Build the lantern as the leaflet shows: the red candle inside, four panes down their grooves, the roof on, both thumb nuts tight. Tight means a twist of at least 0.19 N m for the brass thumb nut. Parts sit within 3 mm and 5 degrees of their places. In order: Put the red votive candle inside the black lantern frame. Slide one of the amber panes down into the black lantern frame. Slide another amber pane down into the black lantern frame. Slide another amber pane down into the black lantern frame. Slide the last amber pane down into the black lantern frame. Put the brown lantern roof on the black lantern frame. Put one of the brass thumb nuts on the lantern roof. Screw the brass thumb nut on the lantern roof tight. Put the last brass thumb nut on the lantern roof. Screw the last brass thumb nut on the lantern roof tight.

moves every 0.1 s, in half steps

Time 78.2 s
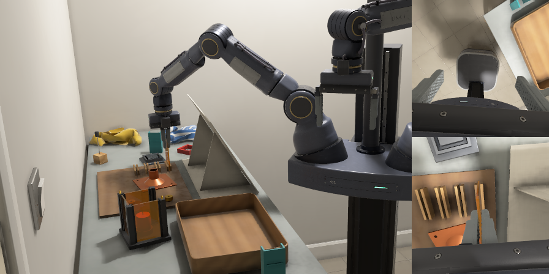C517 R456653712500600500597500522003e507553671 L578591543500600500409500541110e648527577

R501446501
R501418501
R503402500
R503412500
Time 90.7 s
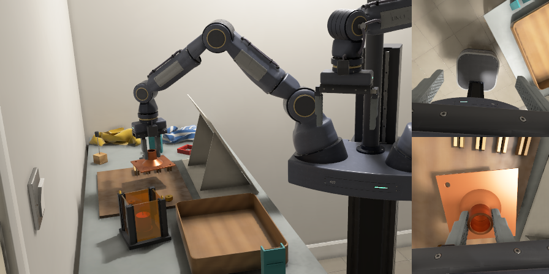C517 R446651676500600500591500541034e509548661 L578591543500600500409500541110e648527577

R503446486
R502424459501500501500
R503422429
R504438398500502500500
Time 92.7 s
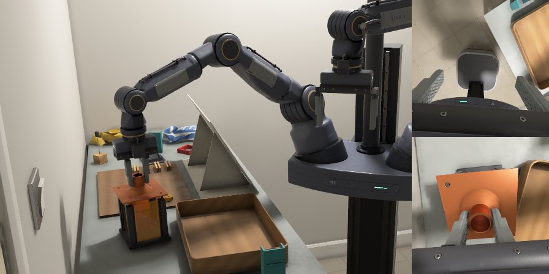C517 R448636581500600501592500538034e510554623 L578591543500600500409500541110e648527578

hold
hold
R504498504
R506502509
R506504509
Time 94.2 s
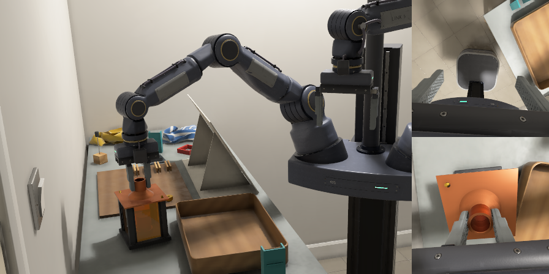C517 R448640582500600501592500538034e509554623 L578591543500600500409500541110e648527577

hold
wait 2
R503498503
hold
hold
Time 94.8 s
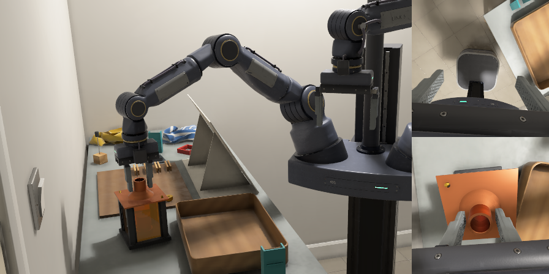C517 R448640582500600501592500538045e509554623 L578591543500600500409500541110e648527577

hold
R503474500
R503450503500500500497
R500438508500502500507
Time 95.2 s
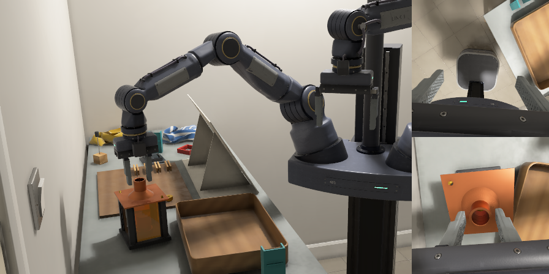C517 R448634582500600501592500538045e510553624 L578591543500600500409500541110e648527577

R496446521500504500500
R487464552500508500500
R477482585500512500500e501486530
R468492610500516500500e495488538
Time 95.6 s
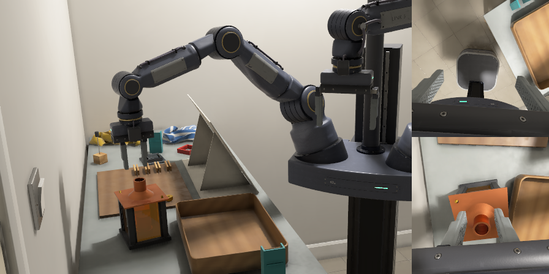C517 R445628592500600501594500533042e511549629 L578591543500600500409500541110e648527577

R466496617500518500500
R465500624500520500500
R465508621500522500500
R469532609501522501500
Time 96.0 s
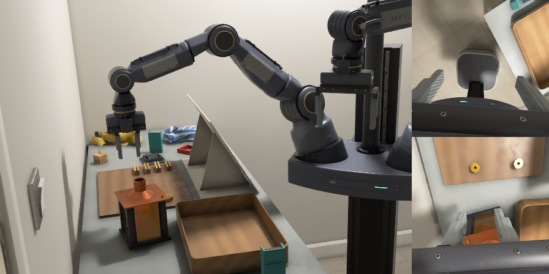C517 R436629619500600501598500518042e509548638 L578591543500600500409500541110e648527577

R474562596501522501500
R482594565500520500500
R491610537500518500500
R500616517500516500500
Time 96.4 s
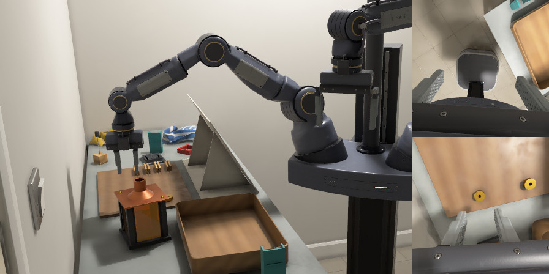C517 R432649631501600501600499504042e503555641 L578591543500600500409500541110e648527577

R501604507501514501500
R504578501500510503500
R504554501
R503526500
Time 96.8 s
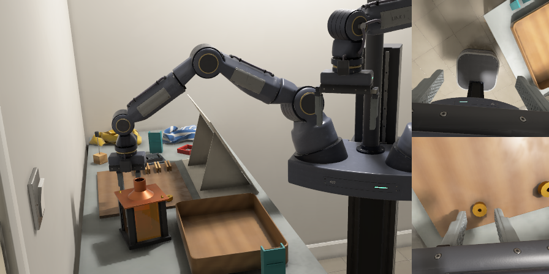C517 R432665631500600501600500498042e498563640 L578591543500600500409500541110e648527577

R503508500500500500500
hold
R501496501
hold
R501500501500496500500
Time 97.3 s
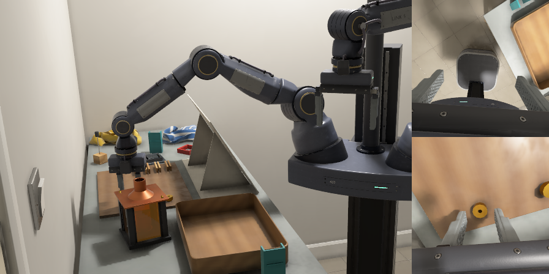C517 R432665631500600501600500498042e498564640 L578591543500600500409500541110e648527577

R501516499500478500500
R503532497500460500500
R503538497500466500500
R503532500499484501460
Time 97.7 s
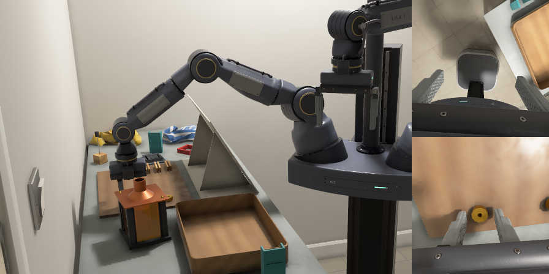C517 R432671631501600501598499518042e496568640 L578591543500600500409500541110e648527577

R503516500499496501460
R503506500500500500460
hold
R501498501500500500464
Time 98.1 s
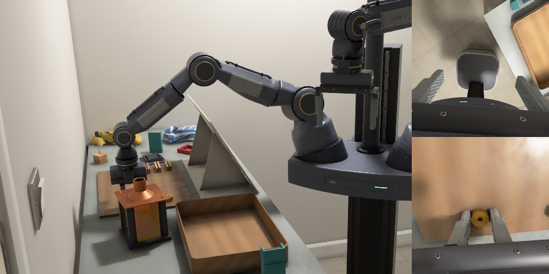C517 R432674631500600501598499519026e495569640 L578591543500600500409500541110e648527577

hold
R501494501
R503480500
R503460500
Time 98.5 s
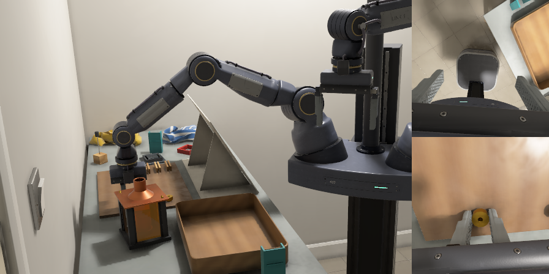C517 R432672631500600501598500519025e496568641 L578591543500600500409500541110e648527577

R504444501
R503434500
R503442500
R501458501
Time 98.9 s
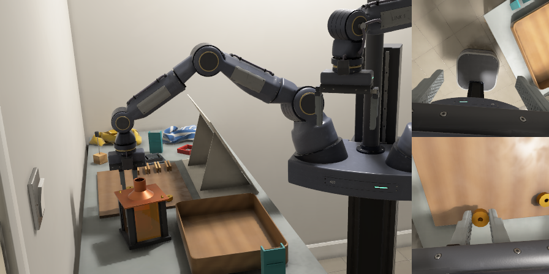C517 R432661631500600501598500519025e499562642 L578591543500600500409500541110e648527577

R501478501
hold
hold
hold
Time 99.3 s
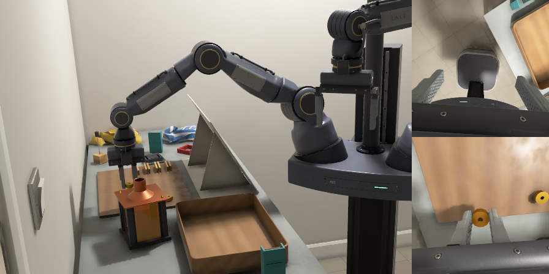C517 R432658631500600501598499519025e499561642 L578591543500600500409500541110e648527577

R504470499500486500500
R504440493500466500500
R503412475499438501500
R503406455500416500500
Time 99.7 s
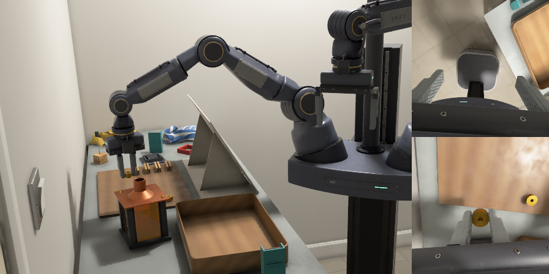C517 R432646627500600500587500549025e502556643 L578591543500600500409500541110e648527577

R502418434500402500500
R502438419500398500500
R502460411499396499500
R502472402499396499500
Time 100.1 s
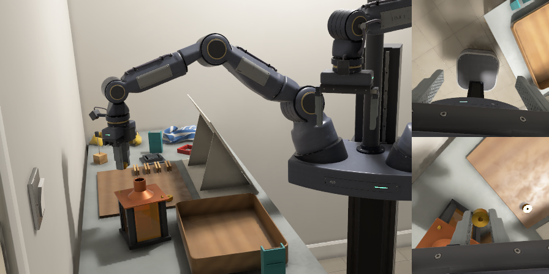C517 R432634610500600500532500595025e503556640 L578591543500600500409500541110e648527577

R504486398500402500500
R504494395499412501500
R505496411499432501500
R505498439500460500500
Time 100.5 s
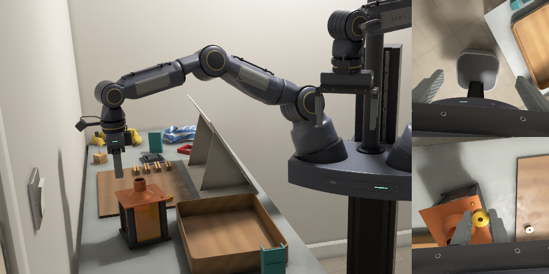C517 R433633590500600500476500597025e500563630 L578591543500600500409500541110e648527577

R503498469500482500500
R503498492500494500500
hold
hold
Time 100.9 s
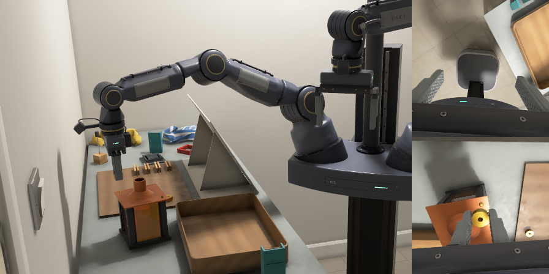C517 R433633588500600500471500596025e500566627 L578591543500600500409500541110e648527577

R503512503499500501500
R503528506499500504500
R503534506
R503528503
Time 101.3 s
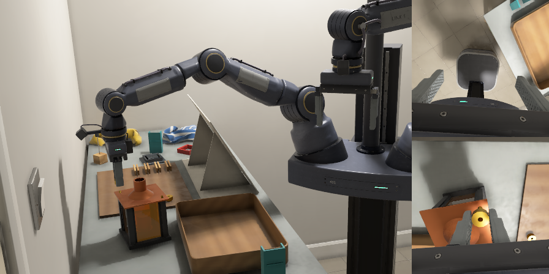C517 R433639588499600500471500596025e500565629 L578591543500600500409500541110e648527577

R503524500
R501516501
R501510501
R504506501
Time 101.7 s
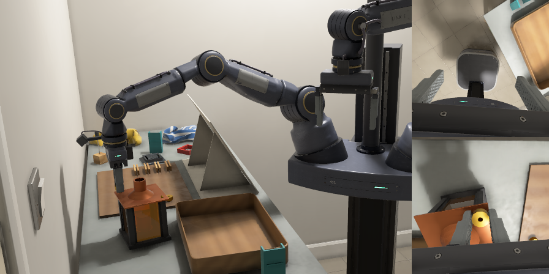C517 R432643588499600500471500596025e499567628 L578591543500600500409500541110e648527577

hold
R504502501
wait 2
R503502503500546500500
R503502503500592500500
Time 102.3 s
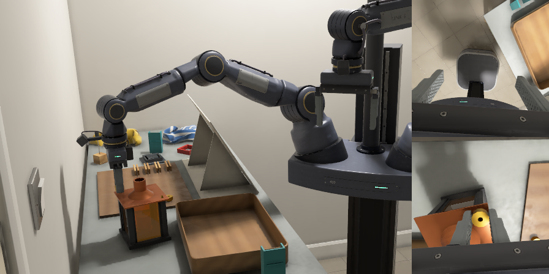C517 R432643588499600500482500598025e499567628 L578591543500600500409500541110e648527577

R503502503500614500500
R503502503500618500500
R501502504500618500500
R501502504500618500500
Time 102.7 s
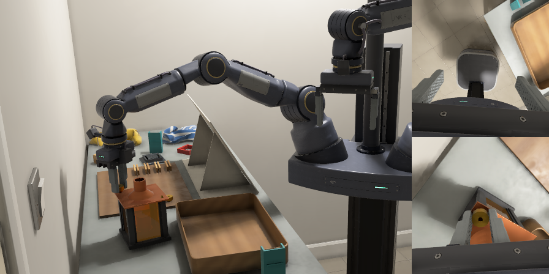C517 R432643588499600501559500581025e500567625 L578591543500600500409500541110e648527577

R501500504499620501500
R501500504499618501500
R503500506499618501500e507500479
R503500506500618500500
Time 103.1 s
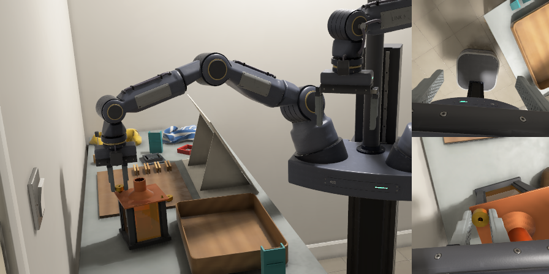C517 R433643588500600500598500520025e502567623 L578591543500600500409500541110e648527577

R503500506500620500500
R503500506500620500500
R504500507500618500500
R506500506500618500500
